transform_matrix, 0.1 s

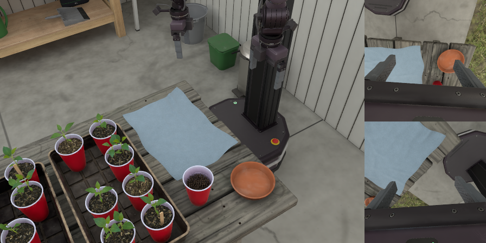R 408 79 252, 2 16 -99, -69 -72 -13, 110. L 310 429 312, 0 0 -100, 0 100 0, 110. Camera 958 1092 1039, -32 -62 -72, -86 50 -5
right matrix: 0.726 -0.688 0.017 0.408 -0.681 -0.715 0.157 0.079 -0.096 -0.126 -0.987 0.252; gripper: 0.110
left matrix: -1.000 0.001 -0.003 0.310 0.001 1.000 -0.003 0.429 0.003 -0.003 -1.000 0.312; gripper: 0.110

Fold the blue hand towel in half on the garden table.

right matrix: 0.749 -0.663 0.007 0.421 -0.661 -0.747 0.068 0.050 -0.040 -0.055 -0.998 0.263
left matrix: -1.000 0.001 -0.002 0.310 0.001 1.000 -0.002 0.429 0.002 -0.002 -1.000 0.312
